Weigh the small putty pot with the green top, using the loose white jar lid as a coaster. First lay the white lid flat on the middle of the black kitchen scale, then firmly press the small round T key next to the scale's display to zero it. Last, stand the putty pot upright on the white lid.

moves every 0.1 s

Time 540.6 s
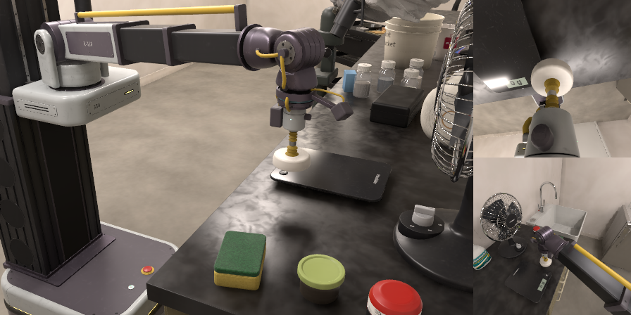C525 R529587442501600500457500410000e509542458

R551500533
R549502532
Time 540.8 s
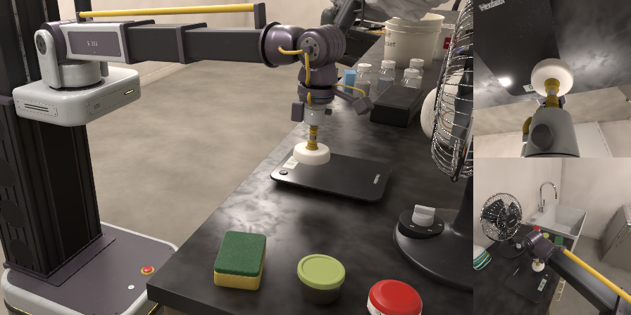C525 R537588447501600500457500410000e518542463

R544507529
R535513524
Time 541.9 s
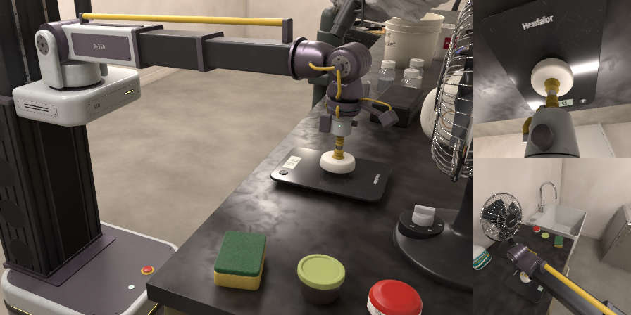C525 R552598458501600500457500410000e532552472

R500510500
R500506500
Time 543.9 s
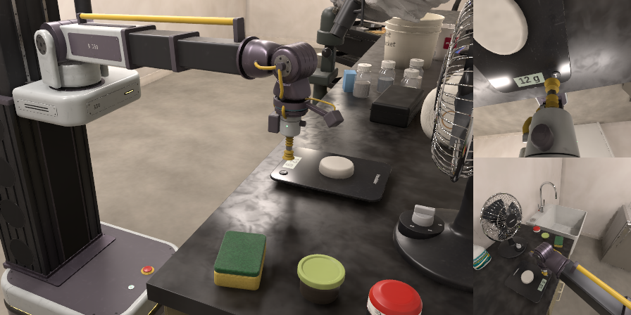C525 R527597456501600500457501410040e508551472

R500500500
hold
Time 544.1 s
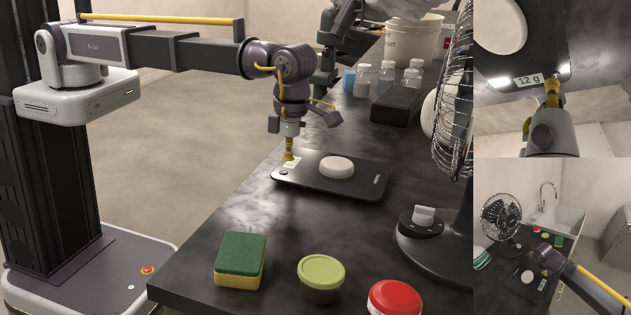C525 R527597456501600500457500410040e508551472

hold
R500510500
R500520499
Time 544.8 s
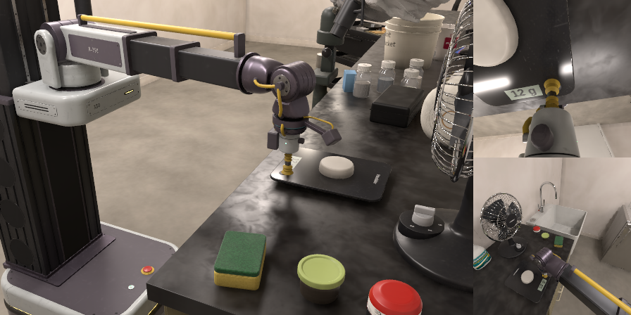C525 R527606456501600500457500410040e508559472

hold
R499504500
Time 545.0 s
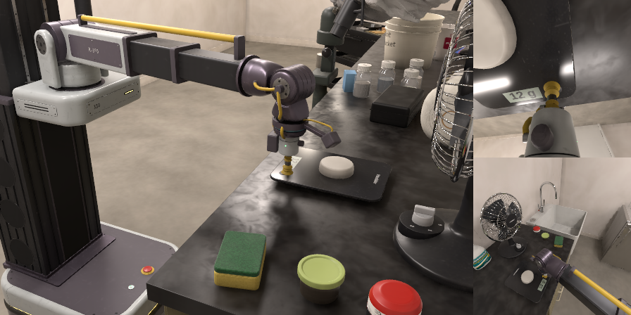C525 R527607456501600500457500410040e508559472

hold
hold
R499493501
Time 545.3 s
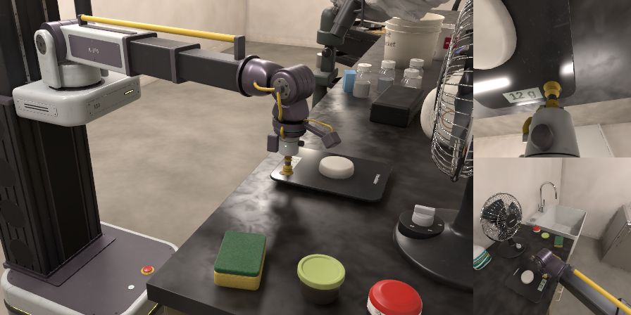C525 R527607456501600500457500410040e508559472

R499481501
R499467498
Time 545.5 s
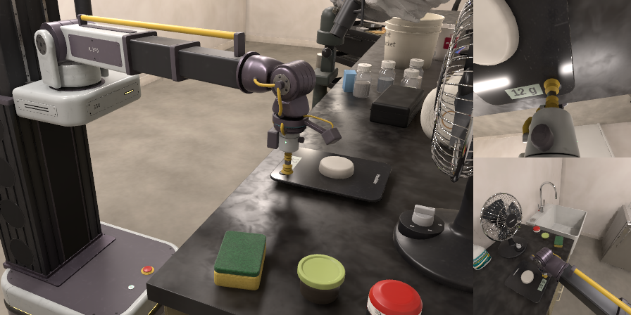C525 R527604456501600500457500410040e508557472

R500459493
R501461477
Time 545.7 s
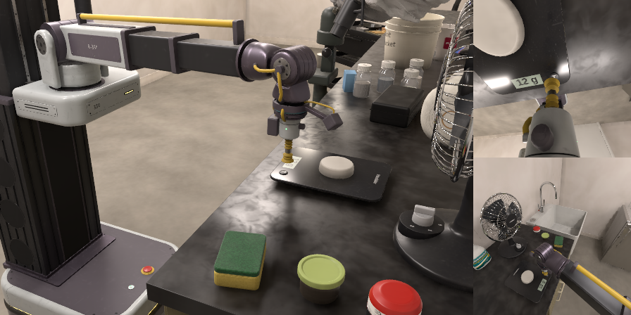C525 R527596455501600500457500410040e508550471

R502470461
R503484447
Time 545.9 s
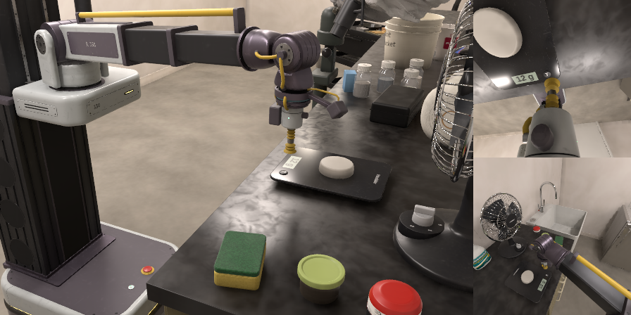C525 R527589448501600500457500410040e508544464

R503495444
R503501443
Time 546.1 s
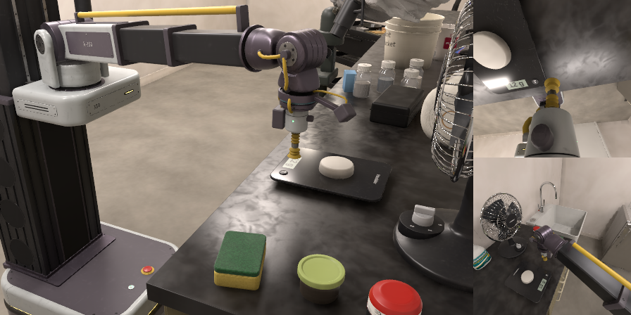C525 R528588439501600500457501410040e510542453

R503501443
R503501443
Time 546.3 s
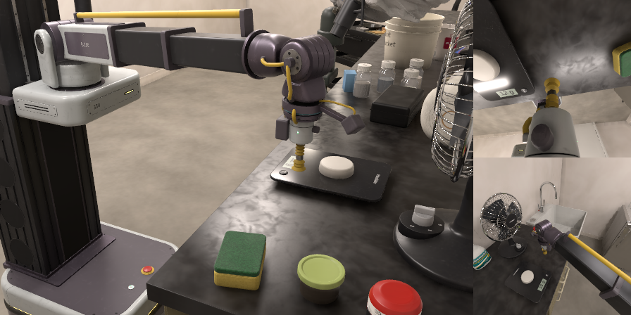C525 R528588424501600500457501410040e511543442

R504501444
R503500442
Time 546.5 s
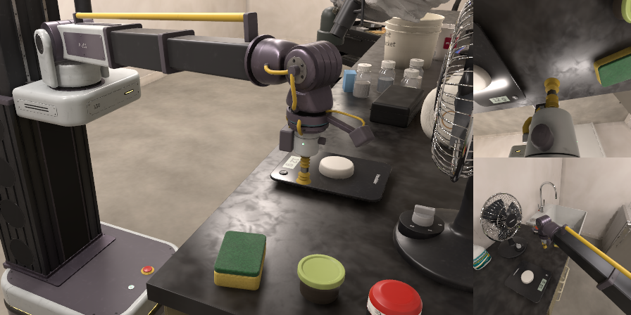C525 R529588413501600500457501410040e512543431

R502499443
R501499445
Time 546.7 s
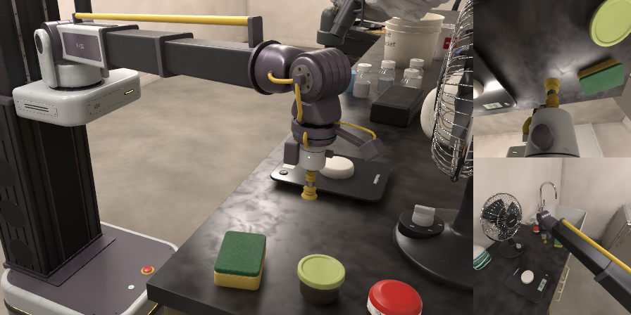C525 R530588404501600500457501410040e514542420

R501499446
R502501449
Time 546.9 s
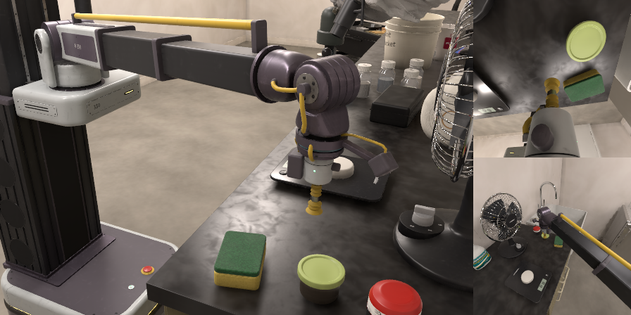C525 R530588390501600500457501410040e514542410

R503503455
R502506467
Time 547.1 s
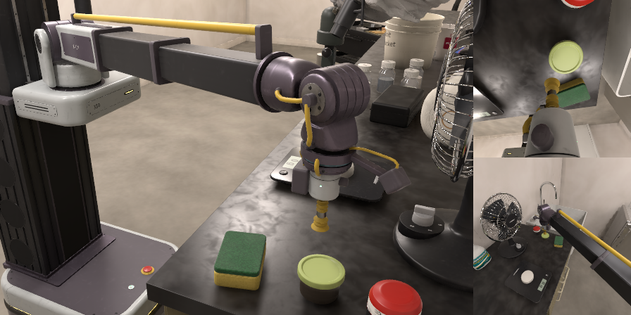C525 R531588381501600500457501410040e515542400

R501508478
R500507490
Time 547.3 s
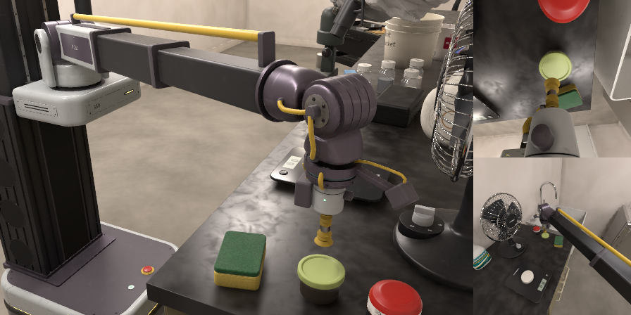C525 R531590376501600500457501410040e516544396

R500503497
hold
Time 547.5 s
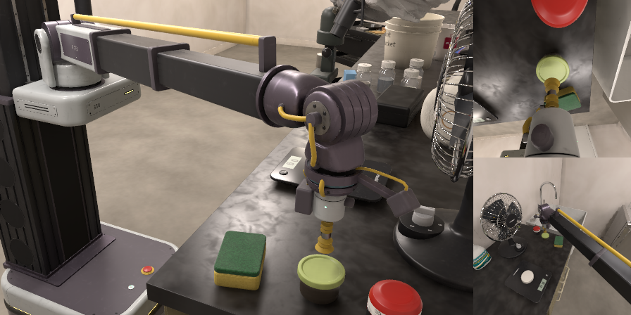C525 R531591375501600500457501410040e516545395

hold
hold
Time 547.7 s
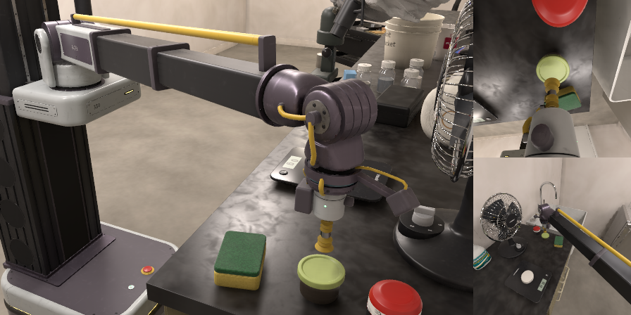C525 R531591375501600500457500410040e516545395

R500508499
R499516498500500500461
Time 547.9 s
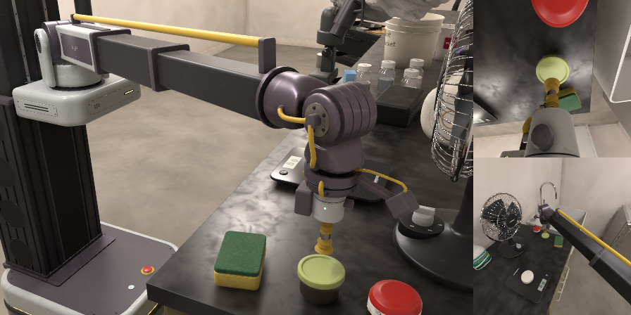C525 R531593375501600500457500410040e516545395

R499519498
R499516499
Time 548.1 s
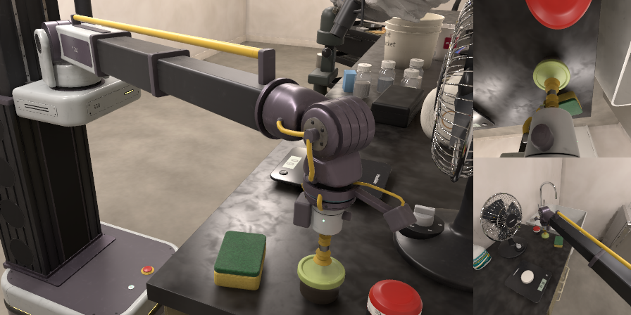C525 R531596374501600500457501410000e516549394

R500512500
R500509500
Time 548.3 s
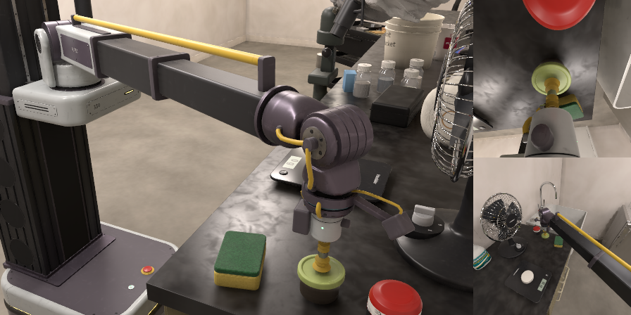C525 R531599374501600500457500410000e516552394

R500504500
hold
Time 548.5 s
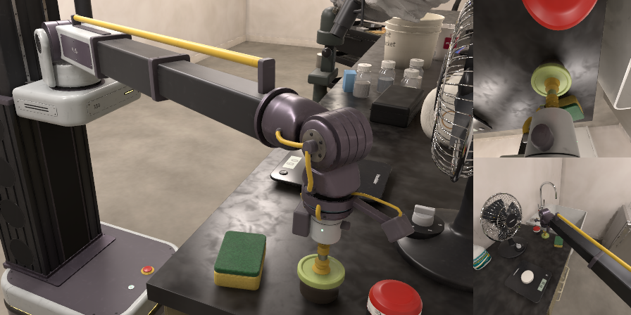C525 R530599374501600500457500410000e516552394

hold
R500490500
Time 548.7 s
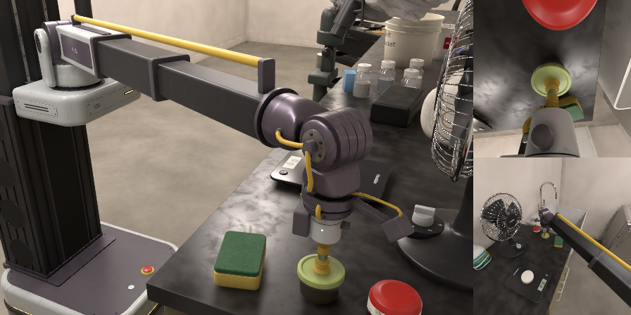C525 R530599374501600500457500410000e516552394

R501479500
R501465505
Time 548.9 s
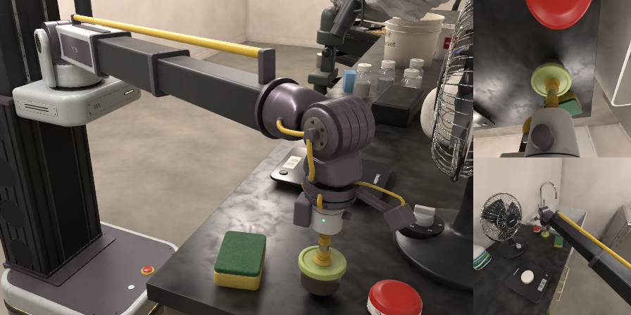C525 R531594374501600500457500410000e516549394

R502459513
R506465529
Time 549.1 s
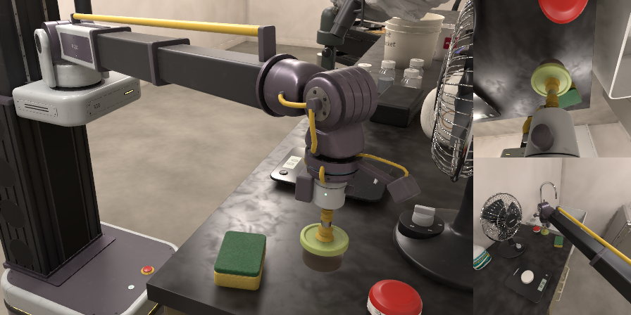C525 R531585378501600500457500410000e516542396

R511479543
R515492553
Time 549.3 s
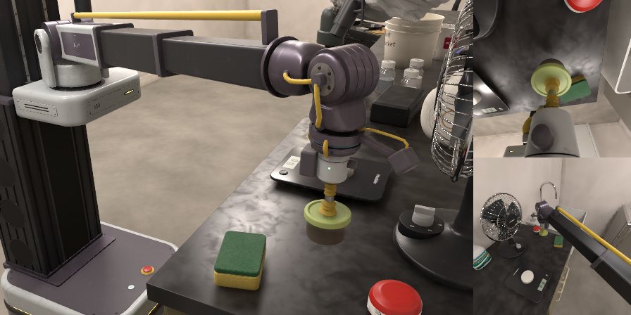C525 R534582387501600500457500410000e517537404

R515497557
R516500558
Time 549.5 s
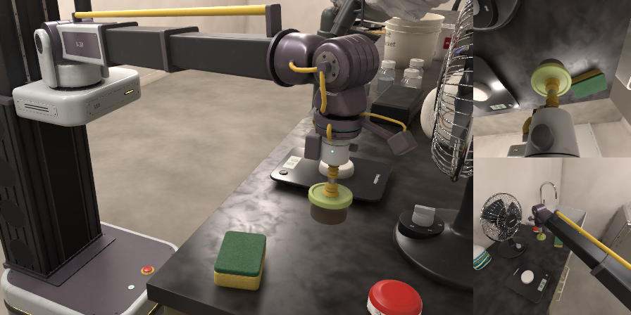C525 R537582399501600500457500410000e520537415

R516501557
R516501556
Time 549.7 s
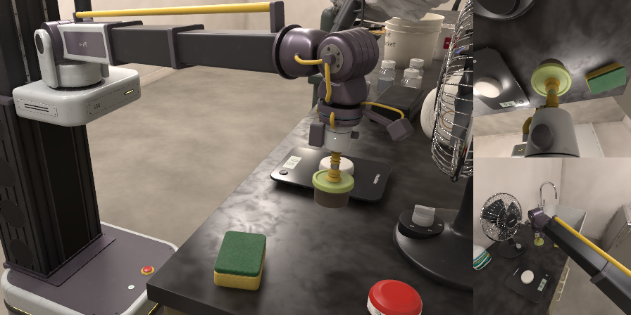C525 R540582411501600500457500410000e522537426

R515501556
R514501556
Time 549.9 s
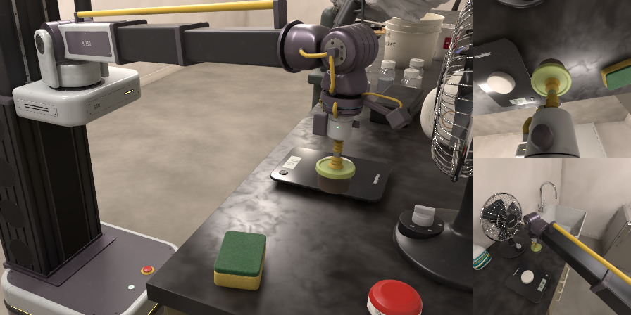C525 R543583422501600500457500410000e525537437

R514500556
R516499558
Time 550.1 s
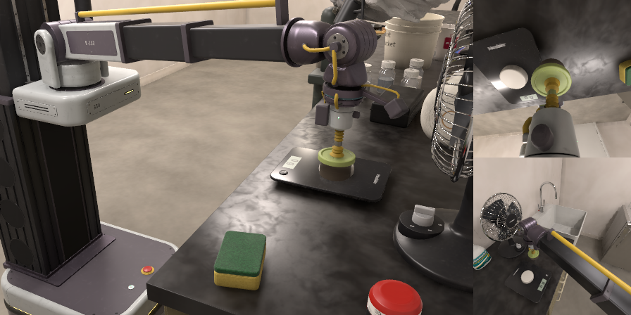C525 R546583434501600500457500410000e527538447

R516499557
R514501552
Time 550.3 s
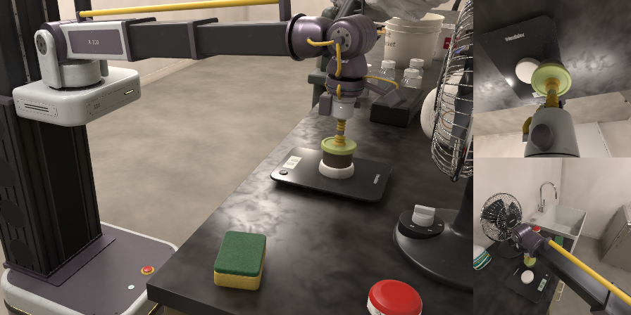C525 R549583445501600500457500410000e529538458

R512503545
R508506532
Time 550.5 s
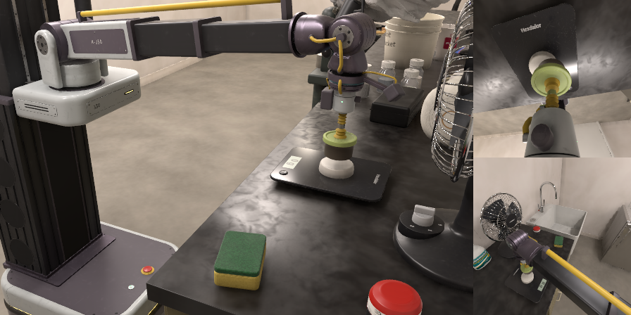C525 R551583454501600500457500410000e531538467

R505508521
R502506510
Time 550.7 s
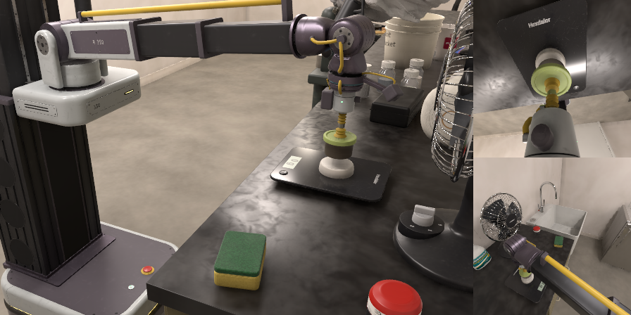C525 R552585457501600500457500410000e532540471

hold
hold
hold
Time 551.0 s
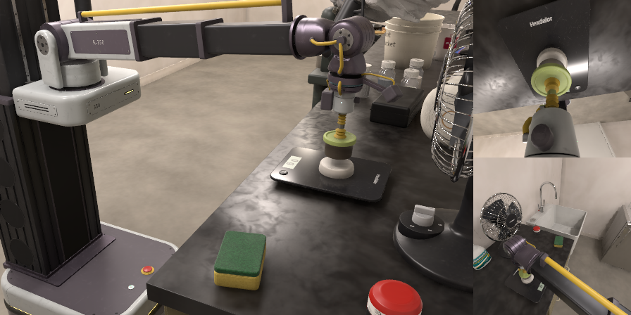C525 R552585458501600500457500410000e532540472

R500505499
R500510499
